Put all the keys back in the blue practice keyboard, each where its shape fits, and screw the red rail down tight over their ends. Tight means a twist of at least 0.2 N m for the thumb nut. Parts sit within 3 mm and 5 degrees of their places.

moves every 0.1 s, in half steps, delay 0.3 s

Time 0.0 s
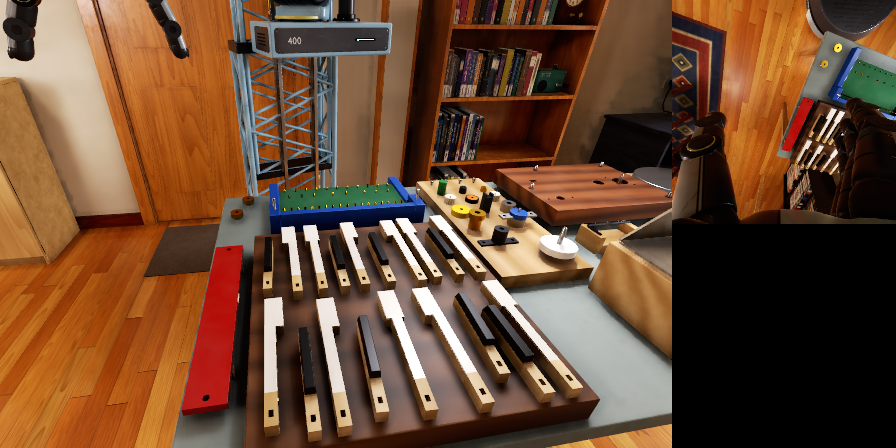C531 R422508382500600500591500542152t500408676i530590678m500590678r470590678e443373475

hold
Ri500503499r500503499
Ri500513494r500513494
Ri500520490r500520490
Ri500527483r500527483
Ri500521485r500521485
Ri500514489r500514489
Ri500507494r500507494
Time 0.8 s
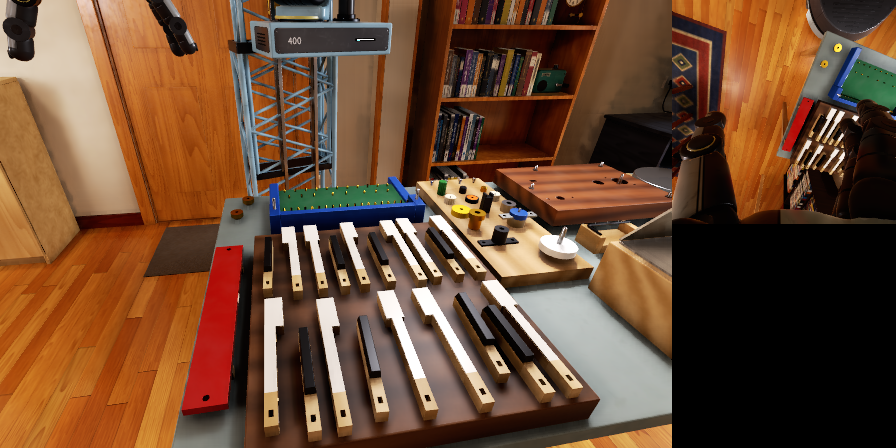C531 R422508382500600500591500542152t500407676i530610668m500590678r470610668e443373475

hold
hold
R507506500t500504500m500497500
R519518500500502500500t500507500m500493500
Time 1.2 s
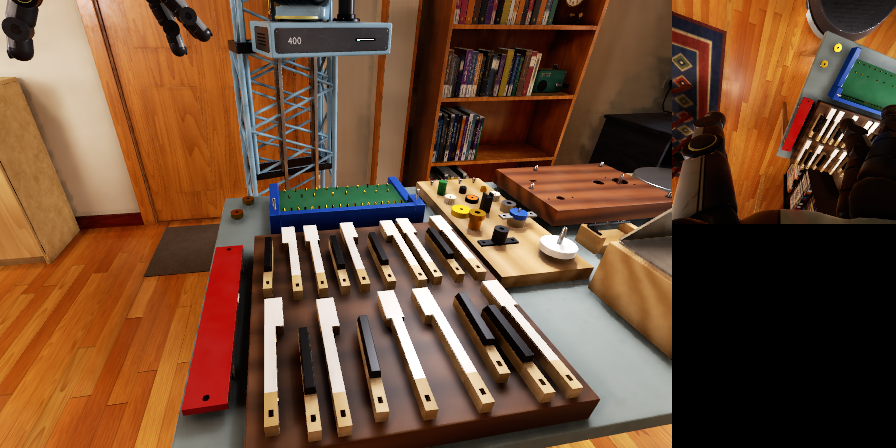C531 R422508382500600500591500542152t500407676i530624657m500590678r470624657e443373475

R533530497501504498500t500510500m500490500
R543540496501506498500t500510499m500490499
R549544497501506498500t500509499m500490499
R549546497499506497500t500508500m500490500
R549546497499506497500t500507500m500490500
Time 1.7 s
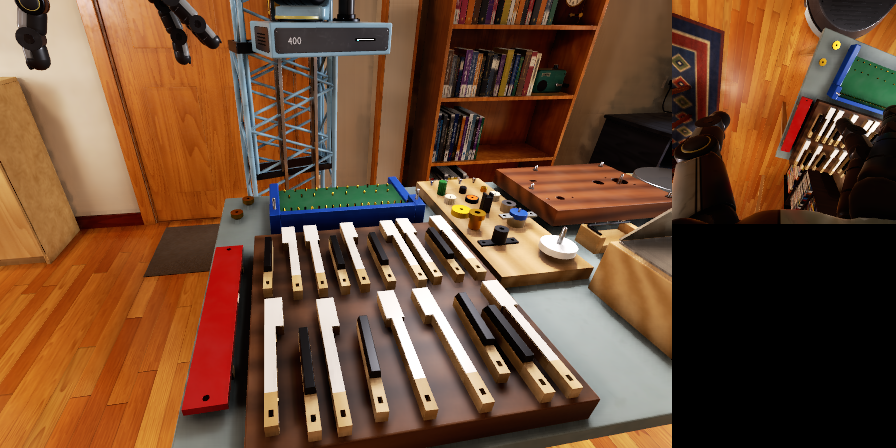C531 R425511382500600500592500540145t500414676i530625657m500583679r470625657e443374473

R547546496501506498500t500506500m500489500
R550544495501506498500t500507500m500489500
R549544497499506497500t500507500m500489500
R549546497499506497500t500508499m500489500
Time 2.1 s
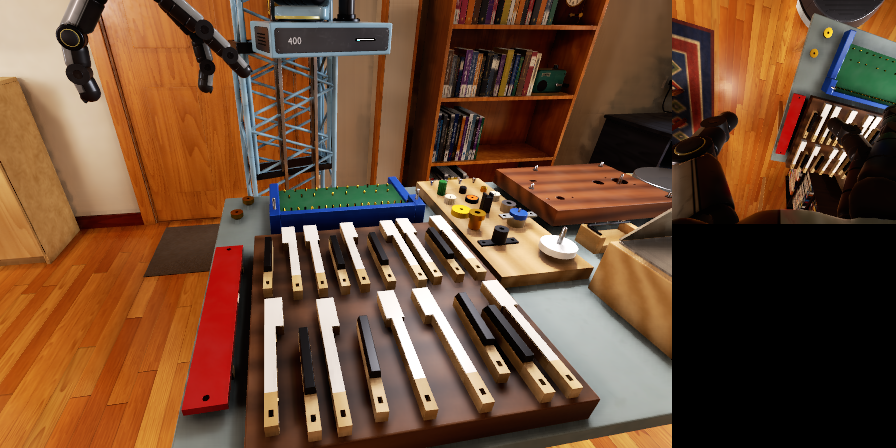C531 R436521381502600500593498536121t500425676i530625657m500570678r470625657e445376468

R549546497501506498500t500509500m500489500
R550546495501506498500t500509500m500489500
R549544497499506497500t500509500m500489500
R549544497499506497500t500509500m500488500
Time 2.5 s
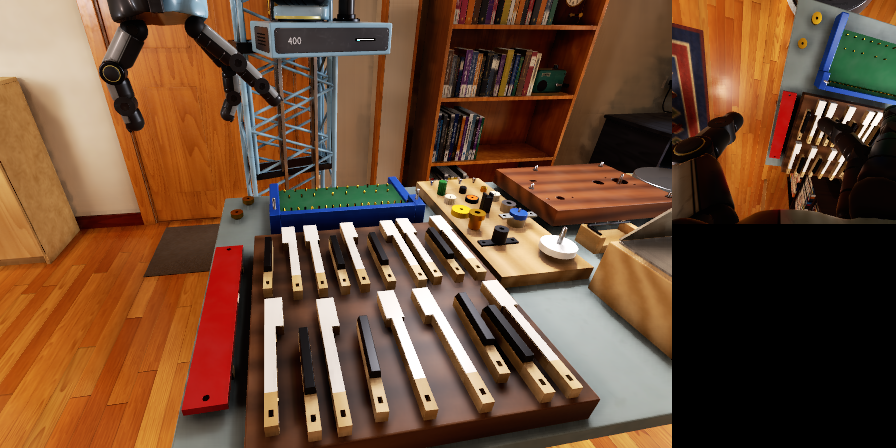C531 R447532380503600501595497531097t500434676i530625657m500554678r470625657e449381459

R549544497499506497500t500509500m500488500
R550546495499506497500t500509500m500488500
R549546497501506498500t500510500m500488500
R547546496500506500500t500511500m500494500
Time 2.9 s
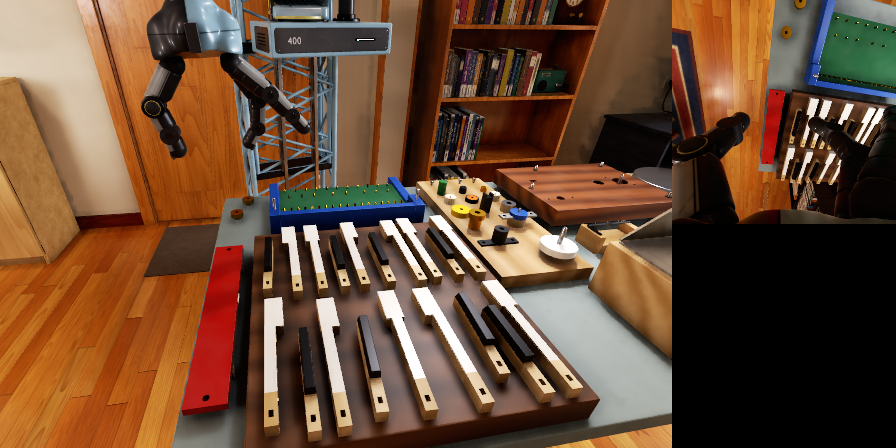C531 R458542379505600501596495526073t500444676i530625657m500541678r470625657e452386453

R547546496498506499500t500511500m500495500
R549544497499506497500t500512500m500496500
R549544497499506497500t500512500
R544540497501506498500t500512500
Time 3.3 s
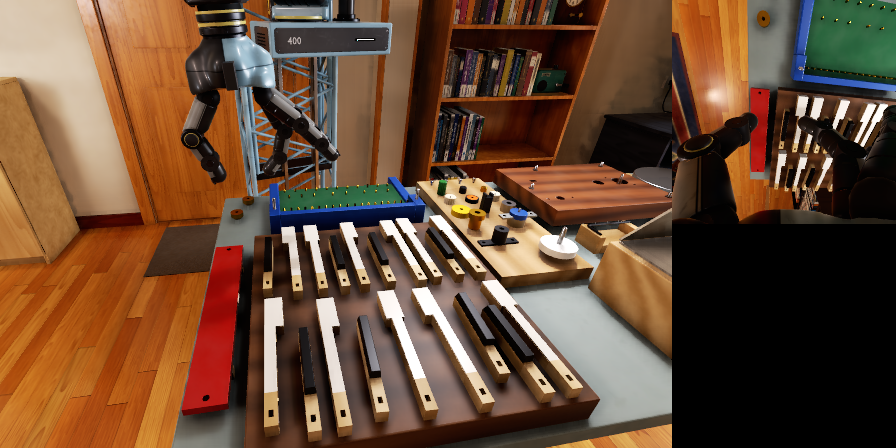C531 R468552378506600501597494522050t500455676i530625657m500529678r470625657e457391446

R534532498501504498500t500503499i500499501m500494499r500499501
R523520497t500508497i500494505m500485495r500494505
Rt500503500i500501500m500501500r500501500
R502500501t500503500i500501499m500501500r500501499
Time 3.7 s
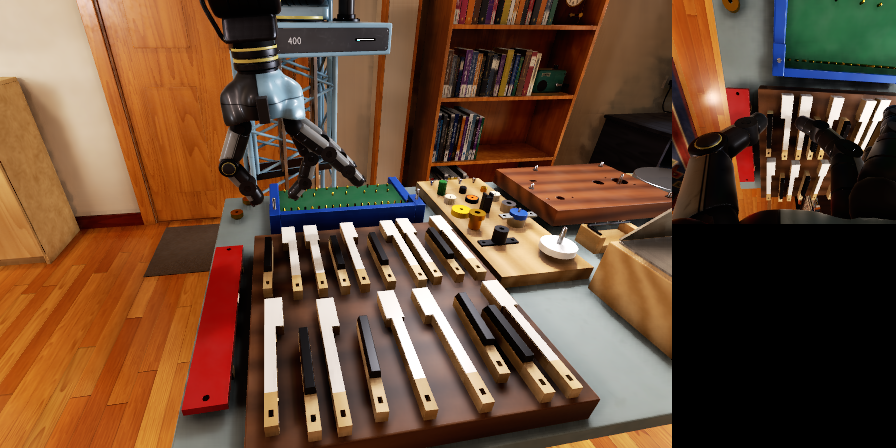C531 R477560378507600502598493518035t500467676i530625657m500525678r470625657e461396441

Rt500501501i500503497m500509502r500503497
Rm500505501
R509502501
R522502502
